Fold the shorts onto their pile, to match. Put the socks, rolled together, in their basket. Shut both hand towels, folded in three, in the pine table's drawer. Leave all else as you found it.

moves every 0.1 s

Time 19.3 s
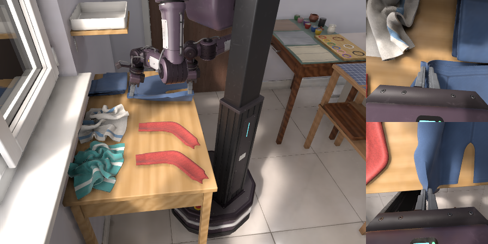C540 R511682529501600497488503599004e591620565 L437692537472596496488500599008e493618464

R498477526498500500500 L499487515500500508500
R498482527498500500500 L499490516499500507500
R498486529497500499500 L499493515498500506500
R497490531496500499500 L498495515497500504500
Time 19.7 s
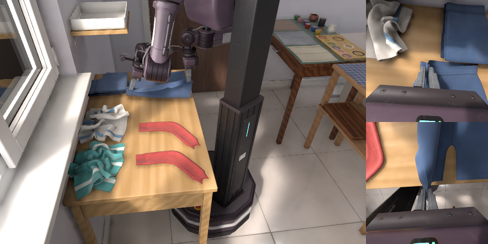C540 R509673542501600493488507599004e595619564 L436687544461592495487501599008e479617467

R496491533496500500500 L499496515497500503500
R497492534496500500500 L500496516497500504500
R497494534496500499500 L499496516497500504500
R497497534496500499500 L498496516497501503500
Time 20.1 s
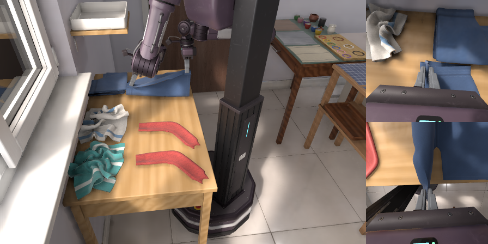C540 R507670557502599486488514598004e594620556 L435686551456589490487505599008e469616476

R497499535495500500500 L499498515497501502500
R498501535494500500500 L499500515496500502500
R498504533494500499500 L499501515496500501500
R498508533494500499500 L500503515496500500500
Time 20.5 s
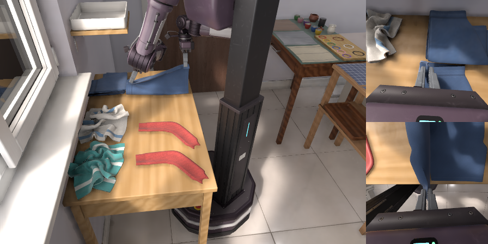C540 R505671572503597477488523596004e585620549 L434686558454588485488510599008e465616486

R498512532493500499500 L500505514495500499500
R498513528493500499500 L500505513496500499500
R499510521495500499500 L500504510497500500500
R500507514497500500500 L501503506
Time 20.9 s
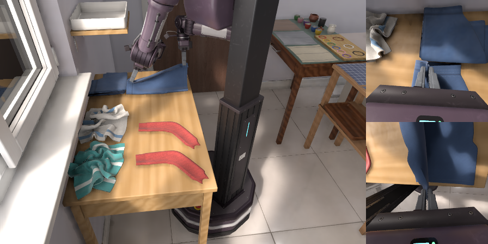C540 R504676585505594467488533593004e574620550 L434689564455587479487517598008e466616495

R500504506
R501501501
hold
L500499500
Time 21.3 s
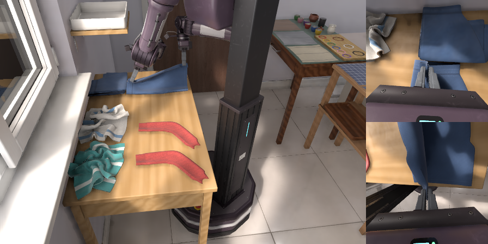C540 R504677586504594466488534593004e572620550 L434689565455587479487517598008e467616495

hold
hold
hold
hold
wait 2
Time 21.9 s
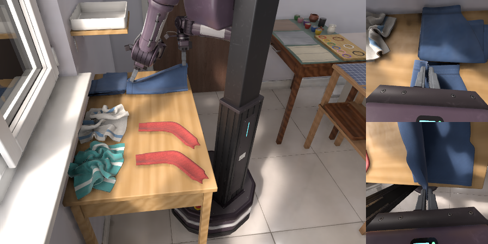C540 R504677586504594466488534593004e572620550 L434689565455587479487517598008e467616496

hold
R501503503501500499500 L501501501499500500500
R501507506503500498500 L501502503498500500500
R501509509504499498500 L500503505497500500500
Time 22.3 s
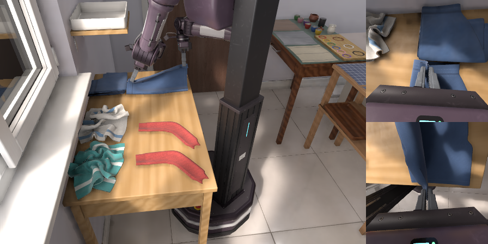C540 R504680588506595469489532594004e572620551 L434690566455586477487519597008e467616497

R500511511505499498500 L500503505497501500500
R500512512506499497500 L500503505497500500500
R501512511506499497500 L500504504497500500500
R500511510506499497500 L500504505497500499500
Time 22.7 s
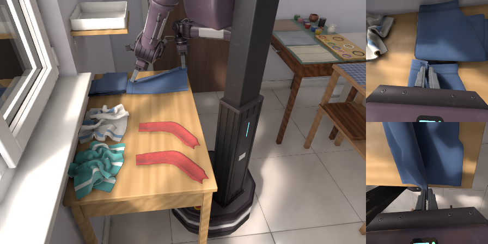C540 R503685594511597477488524596004e572621556 L434692568456586473488524596008e468615503

R501510509506499497500 L500503504497500500500
R500509509505499497500 L500503504498500500500
R500509508505499497500 L500504504497500500500
R501509508 L500504505497500500500
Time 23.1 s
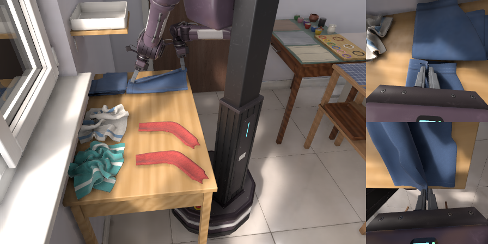C540 R503690598515598485487517598004e572621561 L433694571456584469488528595008e470615508

R501509508501500498500 L499504504497501500500
R500508507497500498500 L499504503497501500500
R500507507494500499500 L500503503497500500500
R501508506492500500500 L501503503497500499500
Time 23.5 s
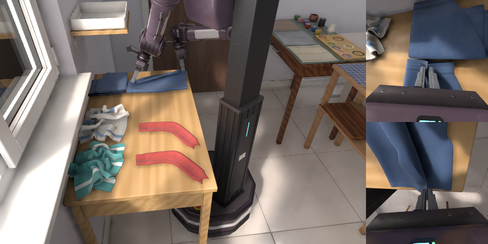C540 R503694601517596479488523596004e567620563 L433696573457583465488533594008e472613514

R501508506492500500500 L500503502497500500500
R501507505492500499500 L500503502497500500500
R500506504492500499500 L500502502497500500500
L500502502498500500500
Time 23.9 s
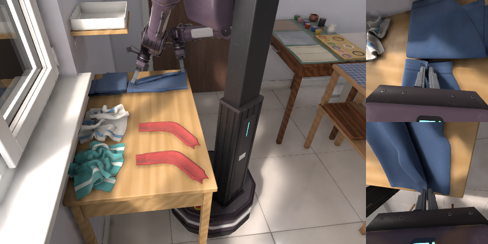C540 R502697603518593467488535593004e559619565 L433697574457582461488537592008e474611520

R501500500499500500500 L500502502498500500500
L500501500
hold
hold
hold
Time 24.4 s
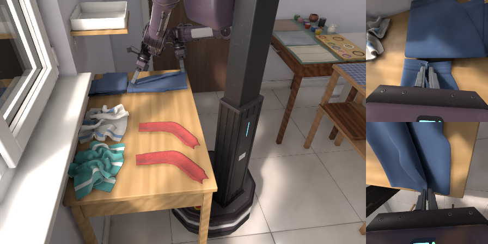C540 R502697603518593467488535593004e559619566 L433698575457581460488539592008e475610523

hold
hold
R501500499501500500515 L500499499500500500508
R500501500502500500513 L500499499500500500514
R500501501504500501500 L500499501500501500509
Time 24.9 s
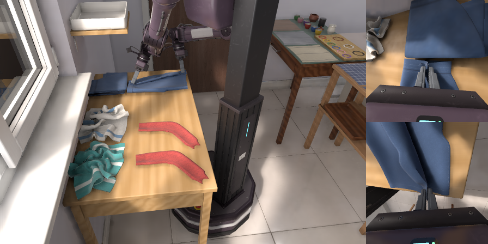C540 R502697604517593469488533594012e559619565 L433698575458581460488539591008e475610523

R500500502505500501524 L500499502500501500520
R500500503504500501500 L501499503
R500500505504500501522 L501499503501500500517
R500500505505500501500 L500498504
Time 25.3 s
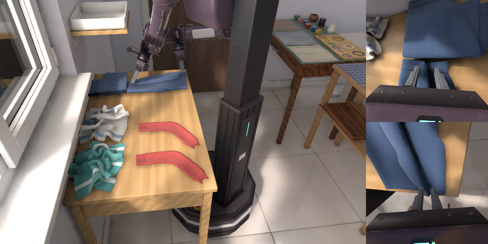C540 R502698606516596476488526596020e561619565 L432698577457582461489538592039e475609524

R500499506505501501529 L500498504501500500510
R500499507506501501500 L500497505502500500500
R500499508507500501508 L500497507503500500504
R500498511508500501500 L500497509504500500500
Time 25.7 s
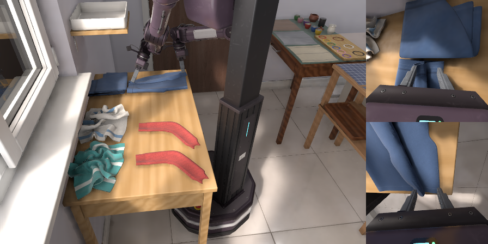C540 R502698609514598485488517598049e564620566 L432698580457583464489535593050e475608526

R498496514509500501504 L500496510505500501503
R498495515509500501500 L499494511505500501500
R498494513508500501500 L499494510505500501500
R499493509508500501500 L500493507506500501500
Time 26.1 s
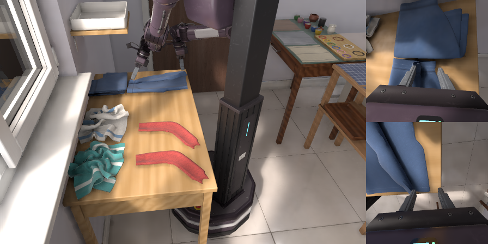C540 R501696616513599498488504599053e567620569 L432696585456585470488528595053e475608526

R499491505507500502500 L501491504506500501500
R501487502505500502500 L503486503507500501500
R501483502504500502505 L506482503508500501505
R501480502504500501500 L508478502507500501500
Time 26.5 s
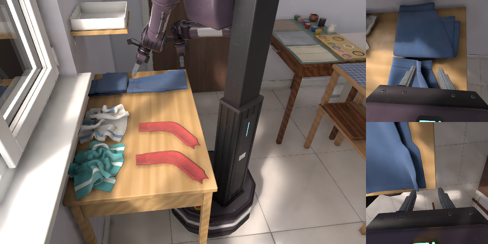C540 R501690617510599506488496599053e572621570 L433689587455587480488517598053e474612519

R500477501503500501500 L509476502507500501500
R499480501502500501500 L508480501506500501500
R499485500502500501505 L506486499504500500505
R500492499501499501497 L503492499501500500497
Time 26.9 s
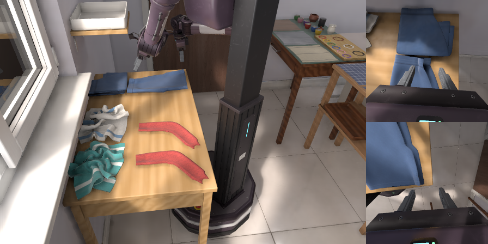C540 R500682618508599509488492599058e575620572 L436682588455588487488509599058e470613512

L501497500500500500500
R500499499500500500500
R500499500500500500507 L501499499500500500507
hold
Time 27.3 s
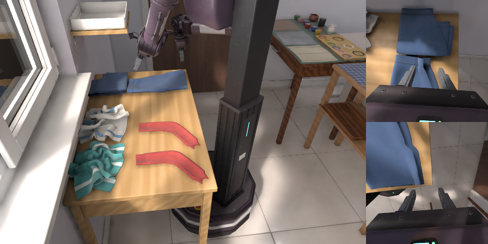C540 R500682618508599509488492599055e575620572 L437682588455588486488509599055e470613513

hold
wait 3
R500499498 L499499499
hold
L500499498
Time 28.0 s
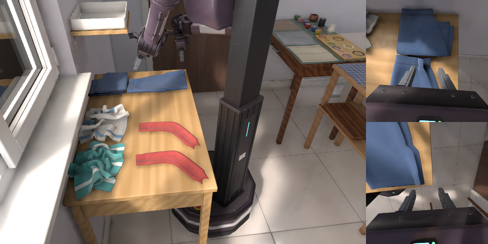C540 R500682617508599509487492599055e575620572 L436681588455588486488509599055e470613512

hold
hold
hold
B500497505
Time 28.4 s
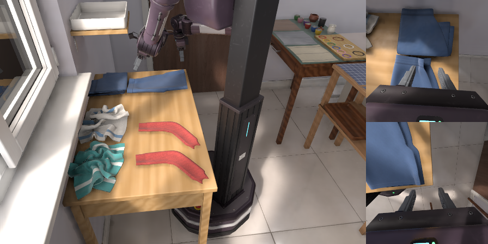C540 R500682617508599509487492599055e575620572 L436681587455588486488509599055e470613512

B500491514
B501484524
B501477533
B502471542
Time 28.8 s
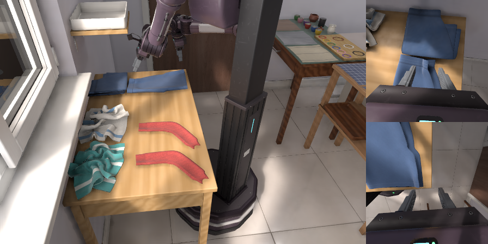C540 R497682618507599510479492597055e576620578 L436682583456588483480509598055e475613511

L502499501 B502466550
B503462557
B504458564
B504454570
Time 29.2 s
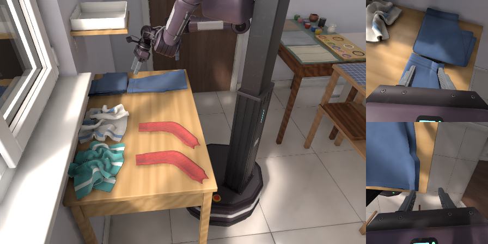C540 R490682620505599511461492592055e575620594 L436681575460588475462509592055e487613511

B504451573
B505449576
B505448578
B505448578
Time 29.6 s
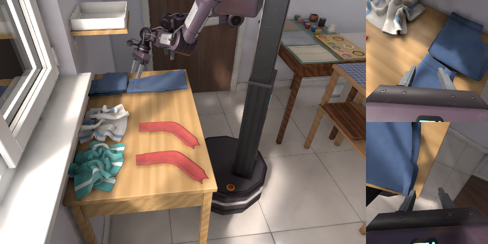C540 R481682621503599512441492580055e570620616 L440681564467588466441509581055e504613514

B505449578
B505450576
B504452573
B504454568
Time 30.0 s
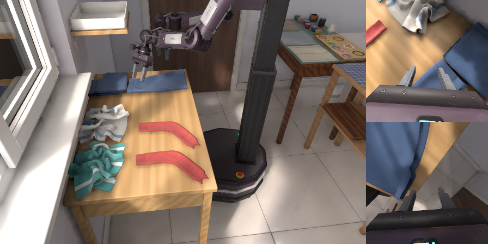C540 R472682620500599512424492564055e559620635 L445682554476588459424509565055e519613521

B504458563
B503463556
B502468549
B501473540
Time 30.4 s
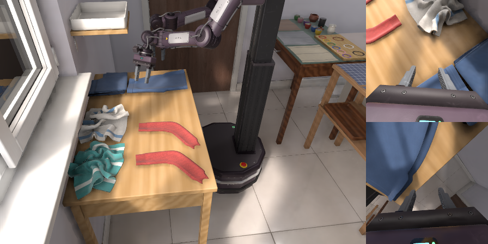C540 R466682617498599512414492551055e549620648 L450682549483588456415509551055e529613528

B501479532
B501485523
B500491513
hold
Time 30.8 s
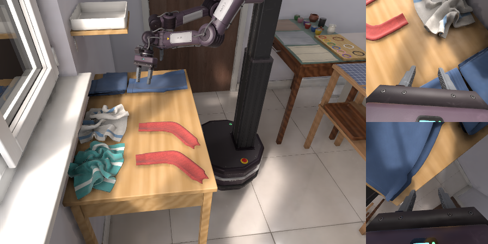C540 R463682616497599511411492546055e544620652 L452682547486588455412509546055e533613532

hold
hold
hold
hold
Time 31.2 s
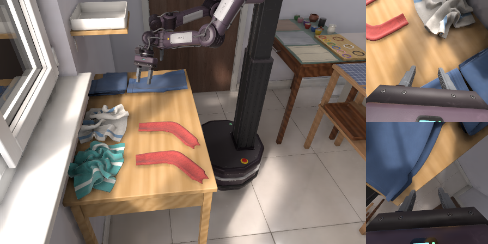C540 R464682616497599512411492546055e544620652 L452682546485588455412509546055e533613532

hold
R501501500 L501501500
R501506500e498507498 L501507500e499507502
R501514500e498516499 L502514500e499516501
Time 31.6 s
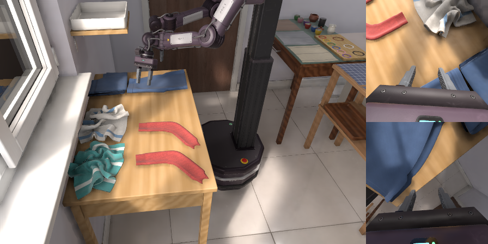C540 R464684616497599512411492546055e544622652 L452684547485588455412509546055e533614532

R501520499e498521499 L502519500e499521501
R501520500e498521499 L500519499e499521501
R501515500e498517499 L500515500e499517501
R501507500e499509499 L501507500e499509501
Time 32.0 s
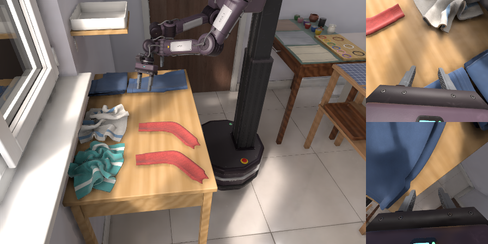C540 R464692616497599511411492546055e544631652 L452692547486588455412509546055e533623532

hold
hold
hold
hold
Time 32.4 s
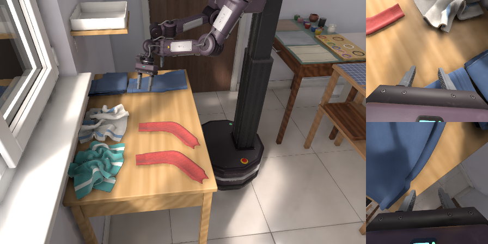C540 R464692616497599512411492546055e544631652 L452692547485588455412509546055e533624532

R501500499500499500500 L502500501500504499500
R502499498499498500504 L504499502500509499504
R502499497498497500500 L506499503500512498500
R502499496498496500500 L507499504500515497500
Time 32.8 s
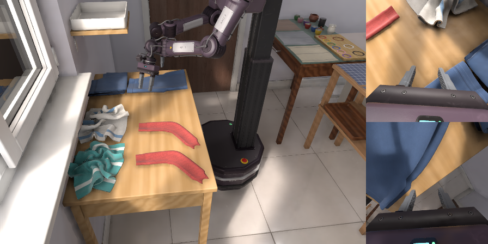C540 R464692615497600509410493543055e545631652 L454692548481589457420512559056e536625529

R503499495498496500500 L506499504500516498500
R502499496499496500505 L506499504501516498500
R501499497499496500500 L505499504501516497500
R501498497498496500500 L505500504500516497500
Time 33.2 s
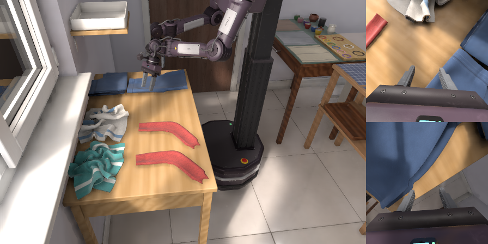C540 R465692614497600507407495537060e546631651 L456692550475590464438514577059e541626525

R502499496498496500500 L505500504500516497500
R503499496498496500500 L506499504500516498500
R503499497498497500503 L506498504500516498500
R503499497498497500500 L506499504501515497504
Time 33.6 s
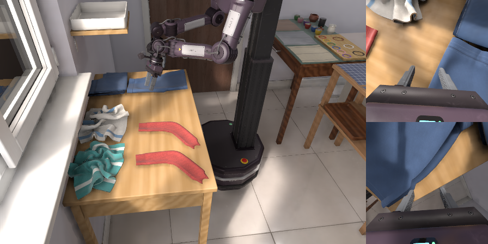C540 R465692612497600504405496532063e548632649 L458691551470591470459516590059e547628522

R502500496498496500497 L506499505501515497500
R502500496498496500500 L506500505500516497500
R502499497498496500500 L506500504500516498500
R502499497499496500500 L506499504500516498500
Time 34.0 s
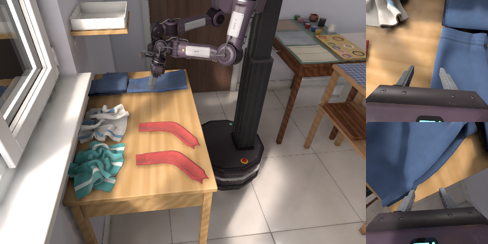C540 R466692610497600501404497526060e550632648 L460692553468592478483517597063e553629520

R503499496499496500500 L506498504500516497500
R503499496498496500500 L505498504501516497500
R502499497498496500500 L505499505501516497500
R502498497498496500503 L506499505500516497500
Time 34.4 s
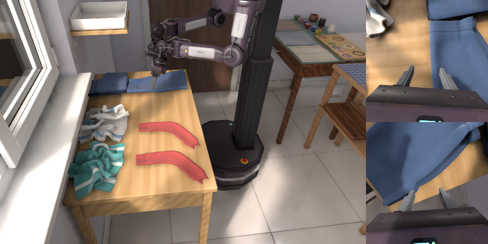C540 R467691609497600498402498520060e551632646 L462691555468594487508516598063e559630521

R501498496498496500500 L506499504500516498500
R502499496498497500500 L506499504501515498500
R502499496498496500500 L506499505501515497500
R502499496498496500500 L506499505500516497505
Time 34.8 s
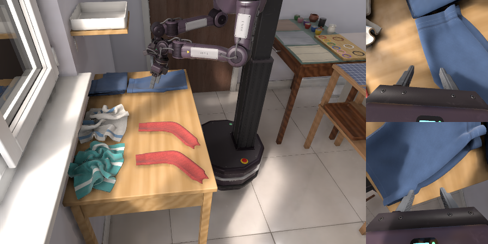C540 R467691607498600495401498514063e552632644 L465691557470595496532515593063e563631523

R503499497498496500500 L506499505500516497500
R503499497499496500500 L506499505500516498500
R503499497499496500500 L506499505500516498500
R502499497498496499503 L506499504500516497500
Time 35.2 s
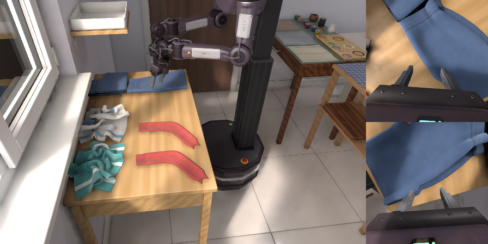C540 R468691605498600493400499508063e553632643 L467691559473596503555513582068e566631527

R502499497498497499500 L506499504501516497500
R502499496498497500504 L506500504501516497500
R503500497498496500500 L506500505500516497500
R502500497498496500500 L505499505500515497500
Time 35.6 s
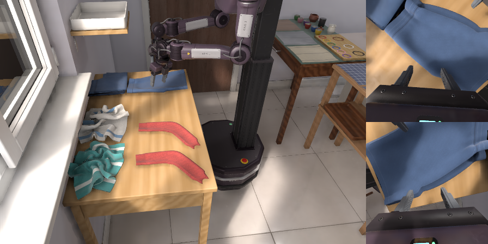C540 R469691604500599489400500503067e554631641 L469691561480597509574509566068e567632532

R502499497498496500500 L505499504500515497500
R502499496498496500500 L506499504500516497500
R502499496498496500500 L506499504500516498500
R502499497499496500505 L506499504500516498504
